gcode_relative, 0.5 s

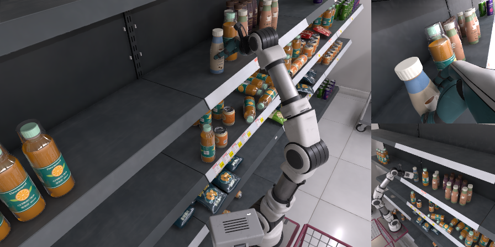R 597 -253 484, 79 22 -57, 27 -96 0, 46, tips 15 16 124, 22 77 126, 4 76 125, -13 70 121. Camera 45 597 916, 54 -59 -60, -78 -62 -9

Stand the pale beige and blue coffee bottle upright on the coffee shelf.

G91 G1 X-0.1 Y-0.1 Z0.0 A0.0 B0.0 C0.0 S53.3
M100 (thumb) -2.5 -39.7 10.2
M100 (index) 1.9 28.7 5.5
M100 (middle) 0.1 15.8 2.6
M100 (ring) 0.2 6.1 0.2
